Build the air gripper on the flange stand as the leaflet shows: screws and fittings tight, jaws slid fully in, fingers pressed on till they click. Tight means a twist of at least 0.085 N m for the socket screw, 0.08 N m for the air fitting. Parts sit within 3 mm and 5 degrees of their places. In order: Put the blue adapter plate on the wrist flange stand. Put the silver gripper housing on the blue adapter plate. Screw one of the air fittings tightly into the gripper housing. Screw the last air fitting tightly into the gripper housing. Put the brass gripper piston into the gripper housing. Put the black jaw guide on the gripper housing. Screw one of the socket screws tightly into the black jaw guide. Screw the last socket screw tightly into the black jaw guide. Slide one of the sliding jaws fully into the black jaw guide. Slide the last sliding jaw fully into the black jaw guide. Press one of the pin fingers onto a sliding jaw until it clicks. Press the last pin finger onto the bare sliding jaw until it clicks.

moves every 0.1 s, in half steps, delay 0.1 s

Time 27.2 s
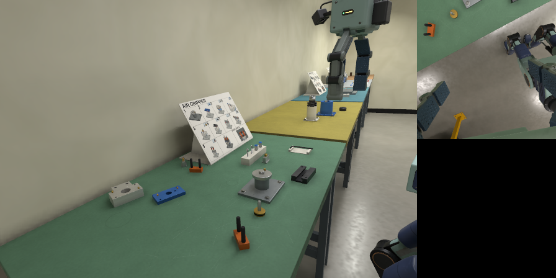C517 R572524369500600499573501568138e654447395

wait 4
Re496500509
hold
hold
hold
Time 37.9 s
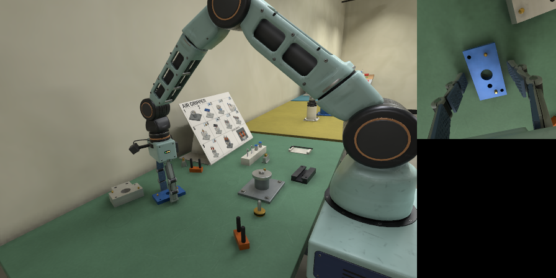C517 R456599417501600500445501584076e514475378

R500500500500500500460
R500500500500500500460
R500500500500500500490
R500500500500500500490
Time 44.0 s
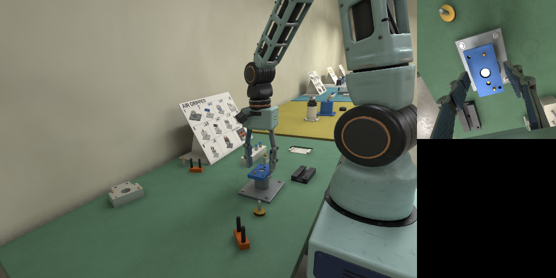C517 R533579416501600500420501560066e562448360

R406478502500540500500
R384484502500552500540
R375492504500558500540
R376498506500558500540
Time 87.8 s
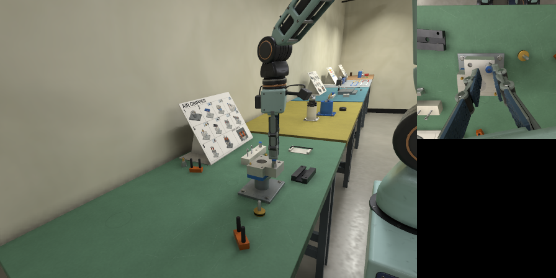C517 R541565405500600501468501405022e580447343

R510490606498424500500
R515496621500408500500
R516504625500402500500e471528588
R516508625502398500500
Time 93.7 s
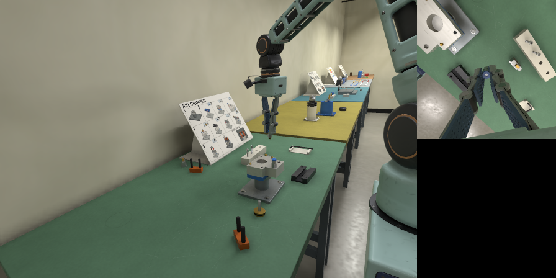C517 R550560444501600501442500581012e586454370

R495510379498404500500
R495516399496424499500
R497526434496450499500
R498532471498478500500
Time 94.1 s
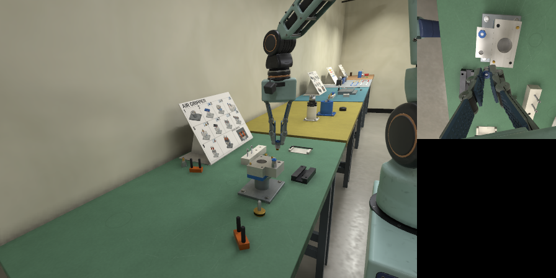C517 R548562417501600502403501523012e584448348

R498524491498492502500
hold
R500500500500500500500
hold
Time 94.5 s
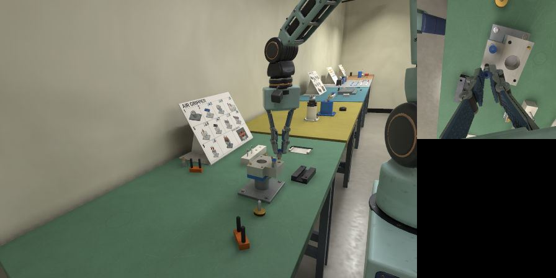C517 R547566413501600501401501512012e584447348

hold
hold
R498504500
R498510500
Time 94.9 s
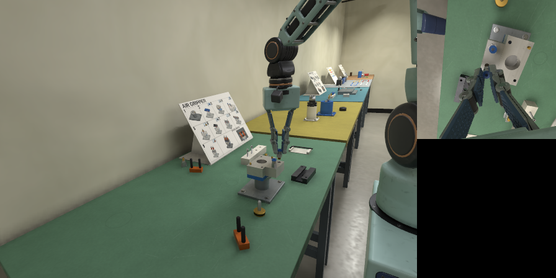C517 R547566413501600501401501512012e584448348

R498510498
R500506498
R500506498
R500508500
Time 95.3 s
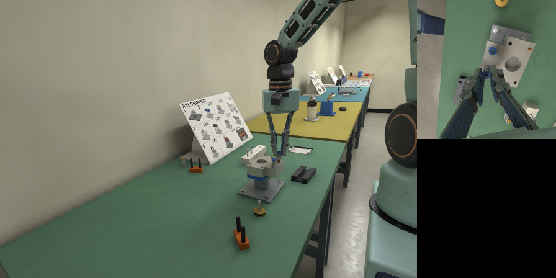C517 R547568413501600501401501512012e584448349

hold
hold
hold
R498504502
R498508502
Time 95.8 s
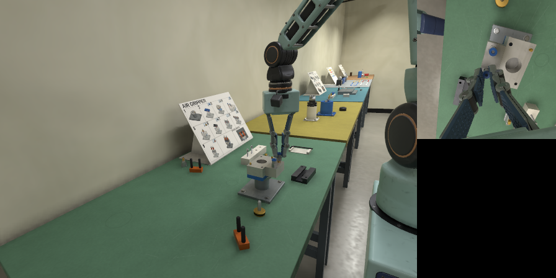C517 R547569413501600500401501512012e584448350

hold
hold
hold
R498502500500546500500
R498502500500594500500
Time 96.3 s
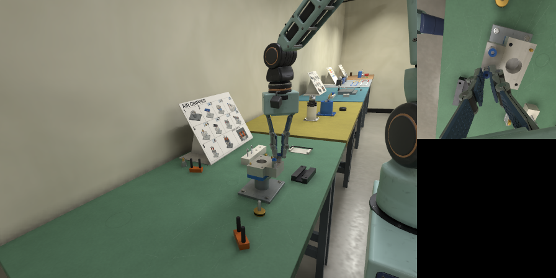C517 R547570413501600500401501512012e584448351

R500502500502610500500
R500502498502612500500
R500502498500612500500
R500500498500612500500
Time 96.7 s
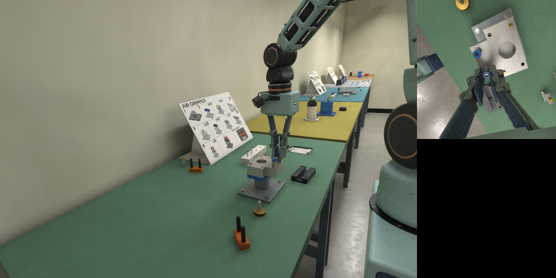C517 R548570413501600500437501578012e584448350

R500500498500610500500
R500502498500610500500
R500500498500612500500
R500500498500612500500
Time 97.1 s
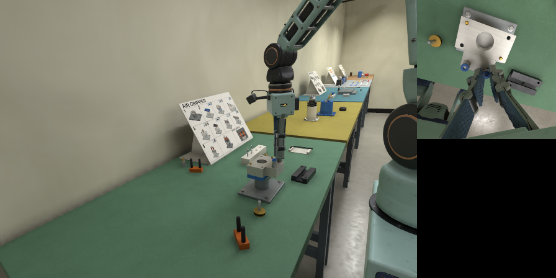C517 R549570413501600499516501599012e583448350

R500500498500612500500
R500500498500612500500
R500500498500610500500
R500500498500612500500
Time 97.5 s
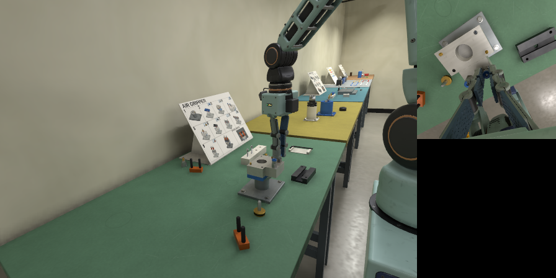C517 R549570412500600499585501553012e582448349

R500500498500612500500
R500500498500612500500
R498500498500612500500
R498500500500610500500
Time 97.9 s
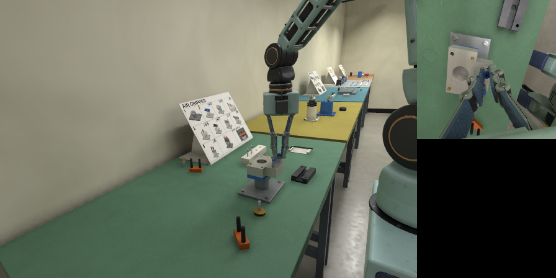C517 R549570411499600500596501471012e582448349

R498500500500610500500
R498500500500612500500
R498500500500614500500
R500500500500610500500
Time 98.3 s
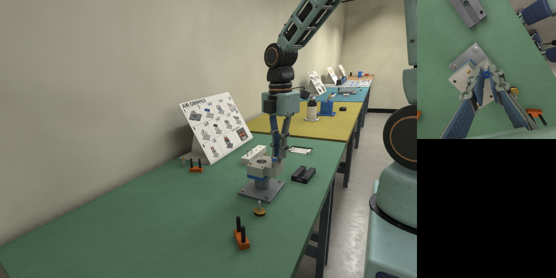C517 R548570410499600501542501409012e581448349

R500500500500610500500e506500501
R500500500500604500500
R500500500500564500500
R498500500500522500514
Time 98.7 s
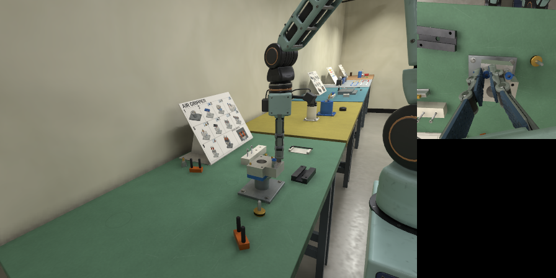C517 R547570411500600501462501408012e582448349

R498500500500504500510
hold
hold
hold
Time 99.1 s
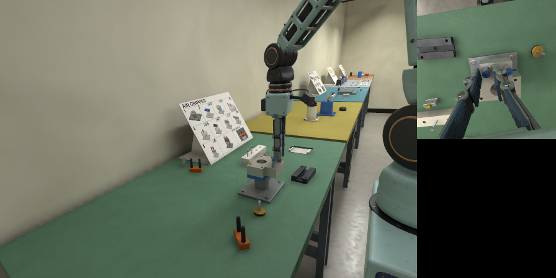C517 R546570411500600501453501412022e582448349

hold
R502500500500452500500
R502500500500406500500
R500500500500392500500
R500500500500390500500
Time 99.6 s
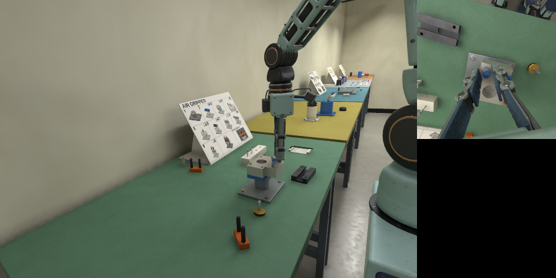C517 R547570411499600501496501400022e582448349

R500500502500388500500
R500500502500390500500
R500500500500390500500
R500500500500388500500
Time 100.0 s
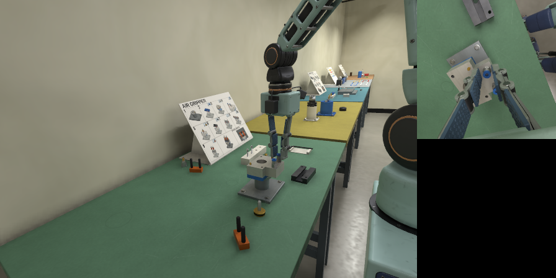C517 R548570411499600500572501431022e582448350

R502500500500388500500
R502500500500388500500
R500500500500390500500
R500500500500390500500
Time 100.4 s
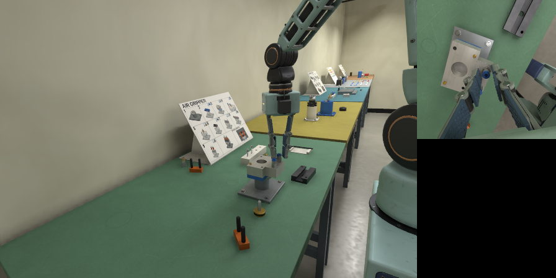C517 R549570411499600499600501509022e582448349

R500500500500390500500
R500500500500390500500
R500500500500388500500
R500500500500388500500e507500505
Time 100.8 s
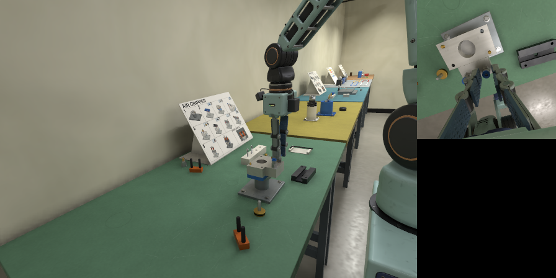C517 R549570412500600499559501580022e582448350

R498500500500390498500
R500500500500390498500
R500500500500390500500
R500500500500388500500
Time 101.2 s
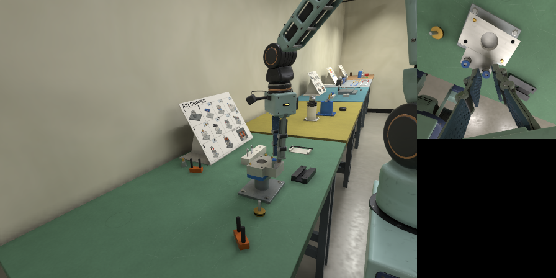C517 R548570413501600499480501598022e583448351

R500500500500386500500
R500500500500388500500
R502500500500388500500
R500500500500396500500
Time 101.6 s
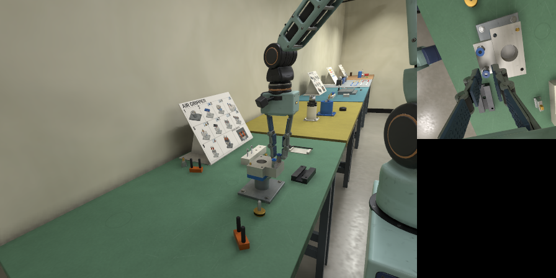C517 R547570413501600500413501549022e584448351

R500498500500436500500
R500498500500478500478
hold
hold
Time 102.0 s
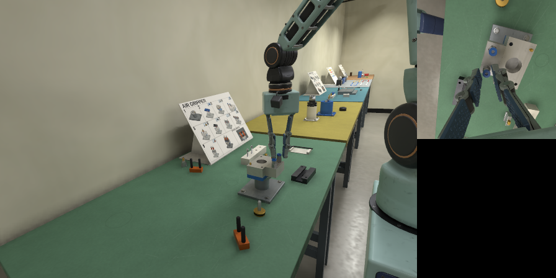C517 R547570413501600501401501512018e584448350

hold
hold
hold
hold
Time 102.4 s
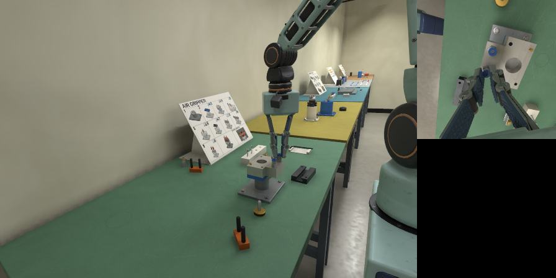C517 R547570413501600501401501512012e584448350

hold
R500502498500546500500
R500502498500594500500
R500502498500612500500
R500502498500610500500
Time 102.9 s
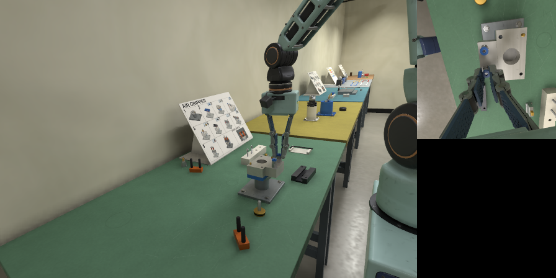C517 R547570413501600501411501546012e584448350

R500500498500610500500
R500500498498612500500
R500502498498612500500
R500502498500610500500
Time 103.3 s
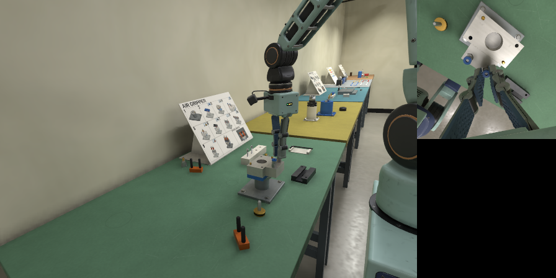C517 R549570413501600499486501599012e583448350

R498502498500610500500
R498502498500614500500e504502503
R500502498500614500500
R500502498500610500500
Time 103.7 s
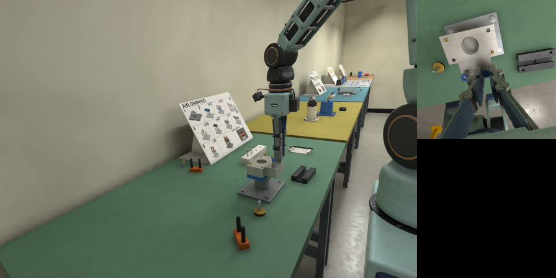C517 R549570412500600499565501576012e583448350

R500500498500610500500
R500500500500612500500
R500500500500610500500
R500500502500612500500
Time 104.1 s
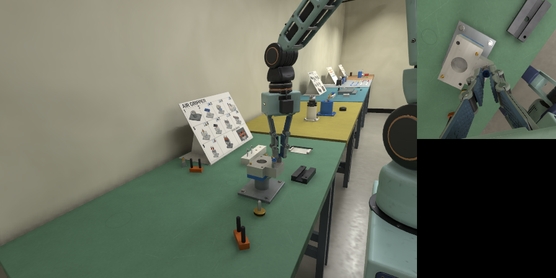C517 R549570411499600499600501502012e583448349

R500500502500612500500
R500500500500610500500
R500500500500612500500
R500500500500612500500
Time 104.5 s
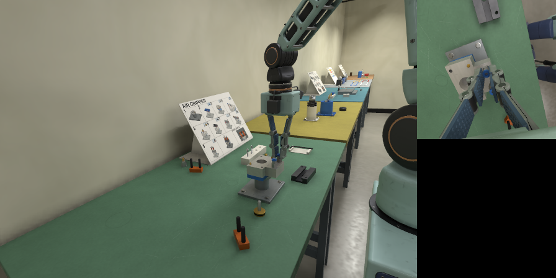C517 R548570410499600500568501427012e582448349

R500500500500610500500
R500500500500612500500
R500500500500612498500
R502500500500602498500
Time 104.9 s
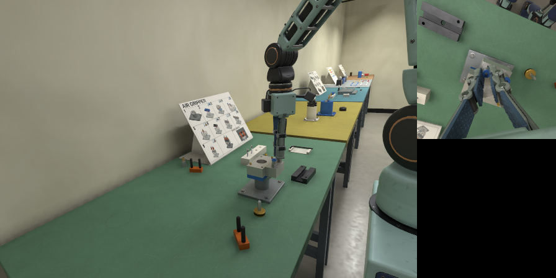C517 R547570411499600501490501401012e581448349

R502500500500564500500
R502500500500522500514
R500500500500504500510
hold
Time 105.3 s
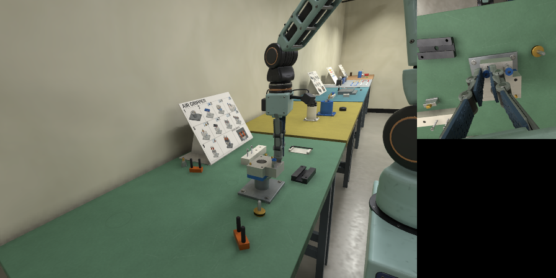C517 R547570411500600501453501412017e581448349

hold
hold
hold
R500500500500452500500
R502500500500406500500
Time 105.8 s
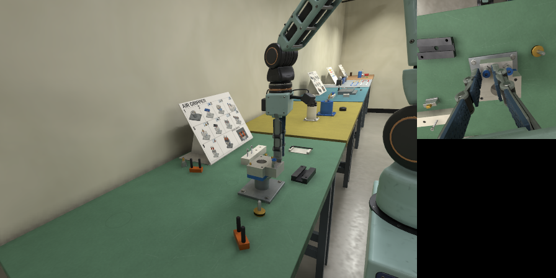C517 R547570411499600501457501410022e581448349

R500500500500390500500
R500500500500390500500
R500502500502390500500
R500502500502390500500
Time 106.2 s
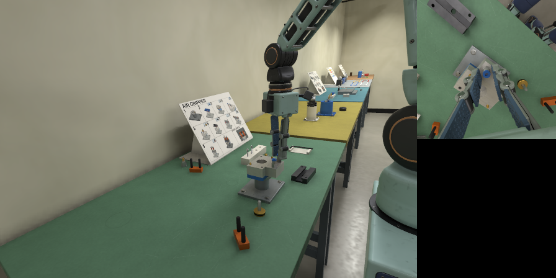C517 R547570410499600500537501407022e581448349

R500500500500388500500e507500505
R500500500500388500500
R502500500500388500500
R500500498500388500500
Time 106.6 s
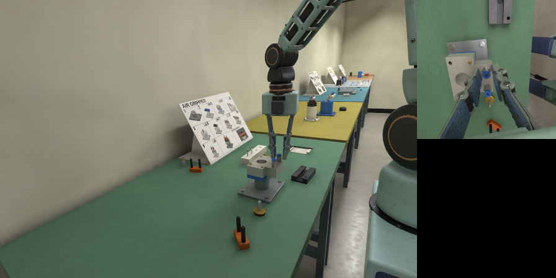C517 R549570411498600500595501467022e582448349

R500498500500390500500
R500498500500388500500
R500500500500390500500
R500500500500390498500
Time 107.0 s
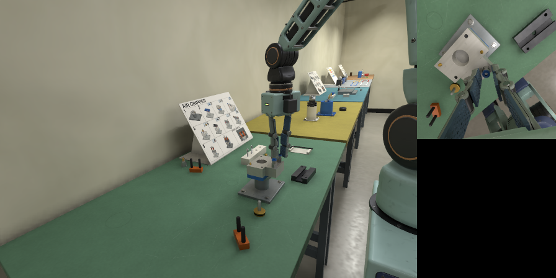C517 R549570411499600499587501549022e583448349

R502500502500388498500
R500500502500390500500
R500502500500388500500
R500502498500388500500
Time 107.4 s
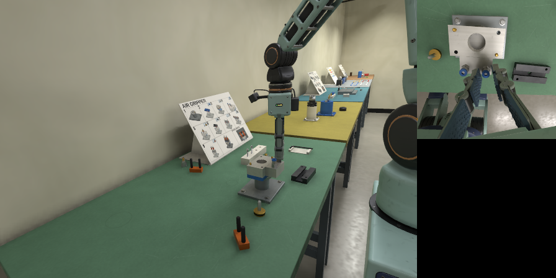C517 R549570413500600499532501595022e583448350

R500500498500388500500
R500500500500388500500e509500504
R500500500500388500500
R502500500500390500500
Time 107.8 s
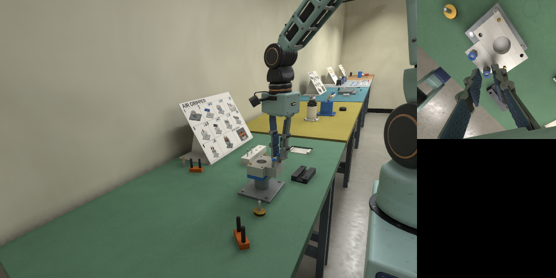C517 R548570413501600500441501581022e584448350

R498500500500388500500
R498500500500396500500
R500500502500436500500
R500500500500478500478
